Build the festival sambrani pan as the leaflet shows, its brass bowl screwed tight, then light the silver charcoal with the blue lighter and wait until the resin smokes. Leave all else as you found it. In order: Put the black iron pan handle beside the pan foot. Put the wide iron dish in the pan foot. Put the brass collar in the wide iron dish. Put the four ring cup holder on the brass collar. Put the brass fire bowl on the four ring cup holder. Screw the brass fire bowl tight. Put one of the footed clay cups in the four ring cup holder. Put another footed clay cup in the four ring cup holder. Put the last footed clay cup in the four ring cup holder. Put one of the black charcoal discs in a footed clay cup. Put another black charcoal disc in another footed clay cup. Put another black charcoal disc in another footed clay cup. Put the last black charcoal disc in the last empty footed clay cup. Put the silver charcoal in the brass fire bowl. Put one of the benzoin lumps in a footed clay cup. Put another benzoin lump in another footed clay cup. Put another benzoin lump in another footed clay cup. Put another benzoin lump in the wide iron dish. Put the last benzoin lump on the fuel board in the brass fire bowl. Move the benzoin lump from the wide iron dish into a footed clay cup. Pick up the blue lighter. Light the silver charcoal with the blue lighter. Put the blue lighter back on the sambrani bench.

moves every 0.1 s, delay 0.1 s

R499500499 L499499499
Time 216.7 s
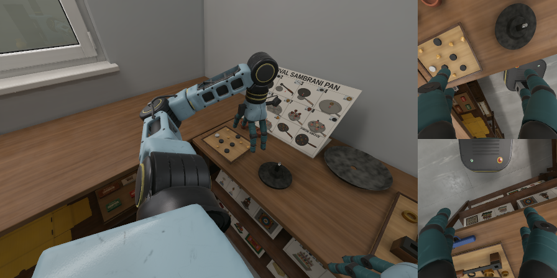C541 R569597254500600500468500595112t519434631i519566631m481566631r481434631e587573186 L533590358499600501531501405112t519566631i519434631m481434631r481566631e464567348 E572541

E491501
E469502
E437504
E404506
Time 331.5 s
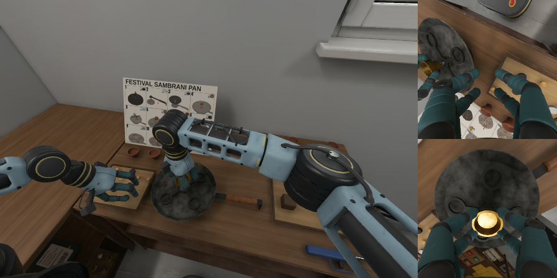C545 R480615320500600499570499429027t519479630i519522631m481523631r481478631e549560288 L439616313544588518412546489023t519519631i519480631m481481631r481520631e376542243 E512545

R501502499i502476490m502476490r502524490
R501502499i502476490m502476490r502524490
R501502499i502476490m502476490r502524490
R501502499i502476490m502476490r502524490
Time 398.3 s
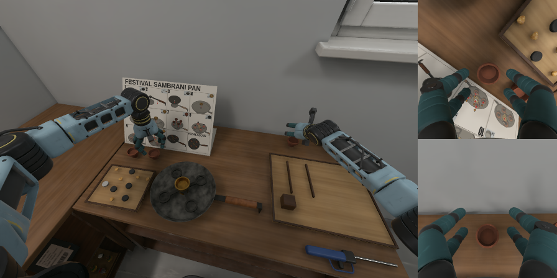C545 R602622385517564575597500478067t519458631i519542631m481542631r481458631e600576268 L443624366501600501412501452057t519537631i519464631m481463631r481536631e403563300 E512545

R500514499 L498515499
R499514499 L498516499
R499514499 L499516499
R499513499500500499500 L499514499
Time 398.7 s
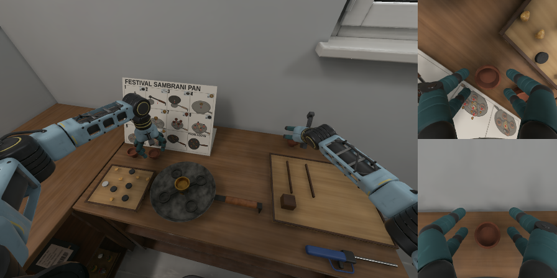C545 R602627385517564575597500478067t519458631i519542631m481542631r481458631e599578269 L442629366501600501412501452057t519537631i519464631m481463631r481536631e403565300 E512545

R500512498 L499511499
R500509498 L499509499
R499505498 L500506499
hold
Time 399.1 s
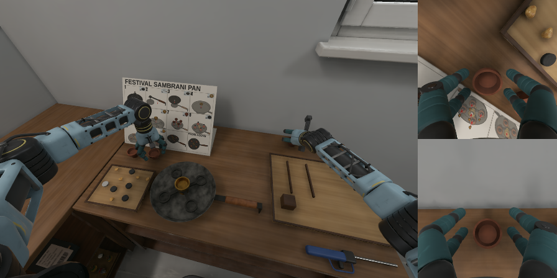C545 R601631385517564575597500478067t519458631i519542631m481542631r481458631e597579269 L442633366501600501412501452057t519537631i519464631m481463631r481536631e404566300 E512545

R500501499 L500501498
hold
hold
L500499499
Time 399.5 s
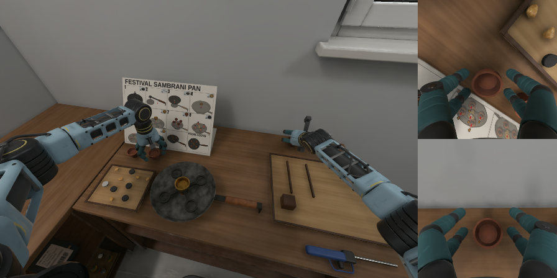C545 R601631385518564575597500478067t519458631i519542631m481542631r481458631e596580270 L442634366501600501412501452057t519537631i519464631m481463631r481536631e404567300 E512545

R500499498
hold
hold
Rt500505500i500495500m500496500r500505500 Lt500495500i500505500m500505500r500495500
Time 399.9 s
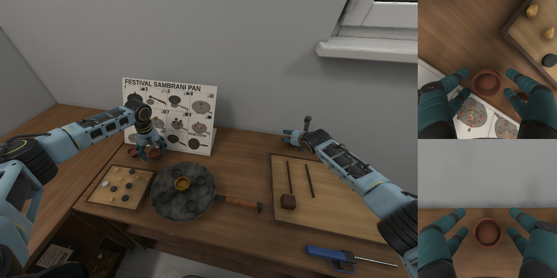C545 R601631385518564575597500478067t519458631i519542631m481542631r481458631e597580269 L442634366501600501412501452057t519537631i519464631m481463631r481536631e404566300 E512545

hold
Rt500505500i500495500m500496500r500505500 Lt500495500i500505500m500505500r500495500
Rt500505500i500495500m500496500r500505500 Lt500495500i500505500m500505500r500495500
Rt500505500i500495500m500495500r500505500 Lt500495500i500505500m500505500r500495500
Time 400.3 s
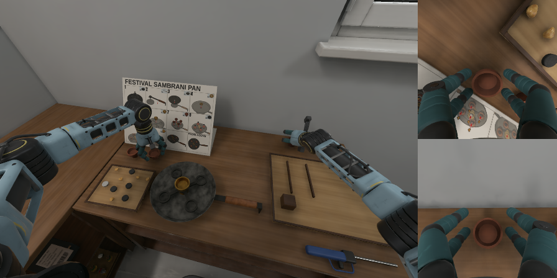C545 R601631385518564575597500478058t519463631i519537631m481539631r481463631e597580269 L442634366501600501412501452048t519532631i519468631m481468631r481532631e404566300 E512545

Rt500505500i500495500r500505500 Lt500495500i500505500m500505500r500495500
Rt500505500i500495500m500495500r500505500 Lt500495500i500506500m500506500r500494500
Rt500505500i500495500m500495500r500505500 Lt500495500i500506500m500506500r500494500
Rt500505500i500495500m500495500r500505500 Lt500495500i500506500m500506500r500494500
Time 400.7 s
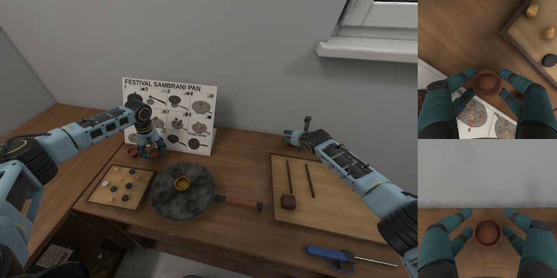C545 R601631385518564575597500478046t519470631i519532631m481534631r481468631e597580269 L442634366501600501412501452036t519526631i519474631m481474631r481526631e404566300 E512545

Rt500505500i500495500m500495500r500501500 Lt500498500i500501500m500506500r500494500
Rt500505500i500495500m500500499 Lt500497499i500506498m500505498r500494498
Rt500505500i500495500 Lt500493498i500512496m500511496r500489496
Rt500505500i500495500 Lt500492498i500514496m500512496r500488496
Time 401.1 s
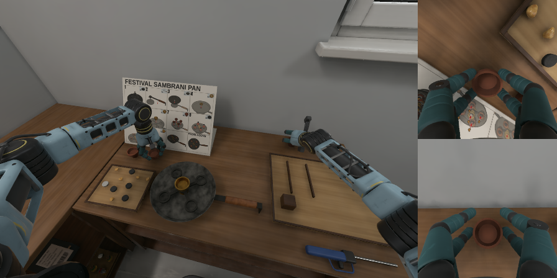C545 R601631385518564575597500478035t519476631i519526631m481532631r481469631e597580269 L442634366501600501412501452032t519524631i519476631m481476632r481523632e404566300 E512545

Rt500505500i500495500 Li500512496
Rt500505500i500495500 Li500512497
Rt500505500i500495500
Rt500505500i500495500
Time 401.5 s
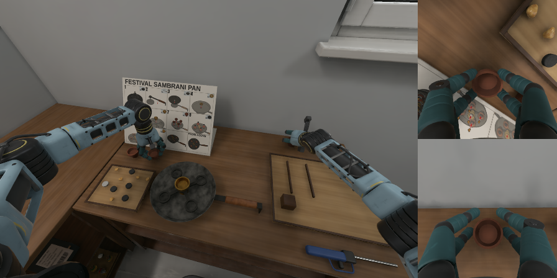C545 R601631385518564575597500478023t519482631i519521631m481533631r481469631e597580269 L442634366501600501412501452030t519523631i519477631m481477631r481523631e404566300 E512545

Rt500505500i500495500
Rt500505500i500495500
Rt500505500i500495500
Rt500505500i500495500
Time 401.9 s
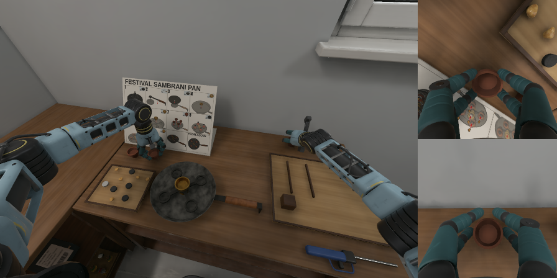C545 R601631385518564575597500478010t519489631i519514631m481533631r481469631e597580269 L442634366501600501412501452030t519523631i519477631m481477631r481523631e404566300 E512545

Rt500505500i500495500
Rt500505500i500495500
Rt500504500i500495500
Ri500495500
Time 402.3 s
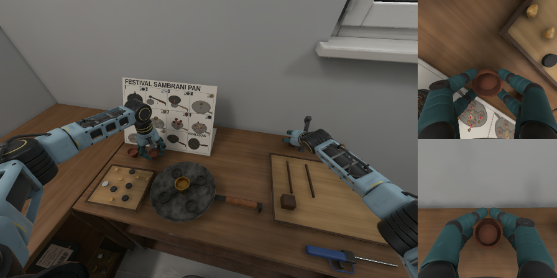C545 R601631385518564575597500478000t519494631i519510631m481533631r481469631e597580269 L442634366501600501412501452030t519523631i519477631m481477631r481523631e404566300 E512545

Ri500495500
Rt500504498i500495498m500495500r500506499
Rt500508496i500490495m500489499r500512498
Rt500511494i500485491m500483497r500518496
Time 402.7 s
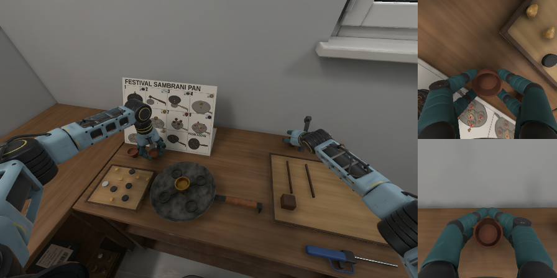C545 R601631385518564575597500478000t519495631i519507632m481532631r481470631e597580269 L442634366501600501412501452030t519523631i519477631m481477631r481523631e404566300 E512545

Rm500483497
Rm500484496
hold
hold
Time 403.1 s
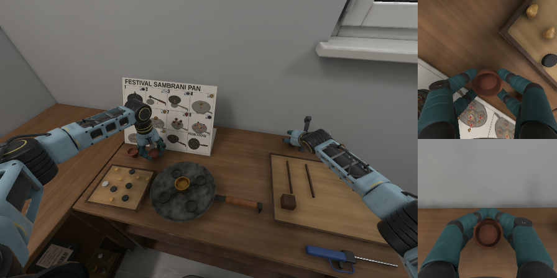C545 R601631385518564575597499478000t519496630i519507630m481531631r481471631e597580269 L442634366501600501412501452030t519523631i519477631m481477631r481523631e404566300 E512545

hold
hold
hold
hold
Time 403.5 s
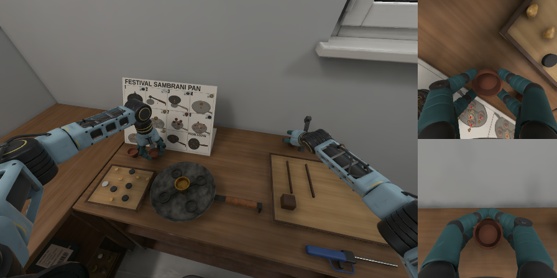C545 R601631385518564575597499478000t519496630i519507630m481531631r481471631e597580269 L442634366501600501412501452030t519523631i519477631m481477631r481523631e404566300 E512545

hold
hold
hold
hold
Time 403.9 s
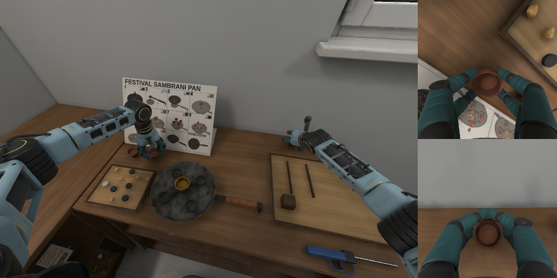C545 R601631385518564575597499478000t519496630i519507630m481531631r481471631e597580269 L442634366501600501412501452030t519523631i519477631m481477631r481523631e404566300 E512545

hold
hold
hold
hold
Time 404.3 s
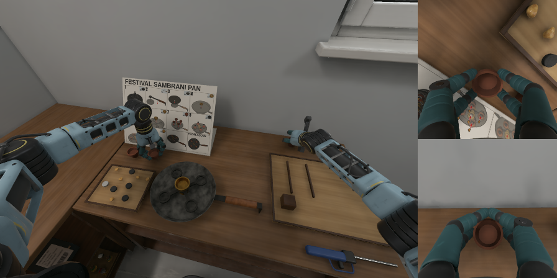C545 R601631385518564575597500478000t519496630i519507630m481531631r481471631e597580269 L442634366501600501412501452030t519523631i519477631m481477631r481523631e404566300 E512545

hold
hold
hold
hold
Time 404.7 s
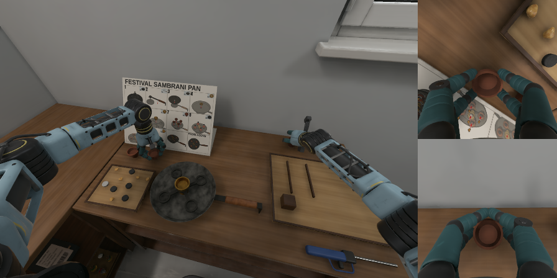C545 R601631385518564575597500478000t519496630i519507630m481531631r481471631e597580269 L442634366501600501412501452030t519523631i519477631m481477631r481523631e404566300 E512545

hold
hold
hold
hold
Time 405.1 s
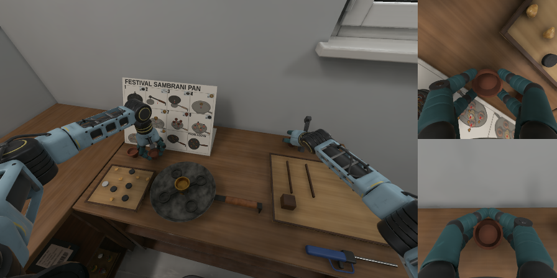C545 R601631385518564575597500478000t519496630i519507630m481531631r481471631e597580269 L442634366501600501412501452030t519523631i519477631m481477631r481523631e404566300 E512545

hold
hold
hold
hold
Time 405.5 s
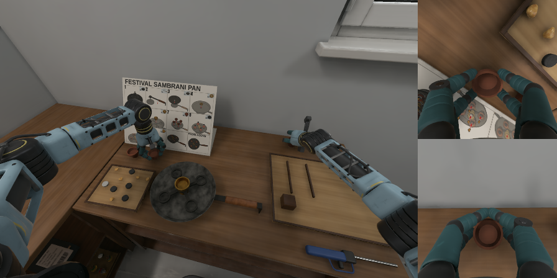C545 R601631385518564575597500478000t519496630i519507630m481531631r481471631e597580269 L442634366501600501412501452030t519523631i519477631m481477631r481523631e404566300 E512545

hold
hold
hold
hold
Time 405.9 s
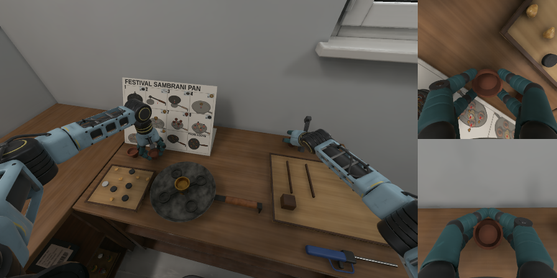C545 R601631385518564575597500478000t519496630i519507630m481531631r481471631e597580269 L442634366501600501412501452030t519523631i519477631m481477631r481523631e404566300 E512545

hold
hold
hold
hold
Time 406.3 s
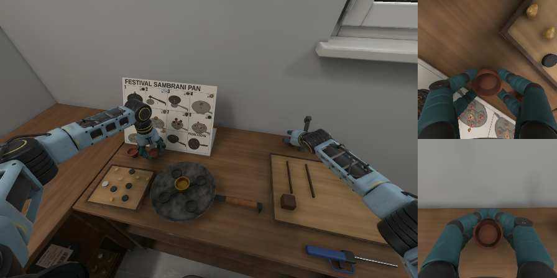C545 R601631385518564575597500478000t519496630i519507630m481531631r481471631e597580269 L442634366501600501412501452030t519523631i519477631m481477631r481523631e404566300 E512545

hold
hold
hold
hold
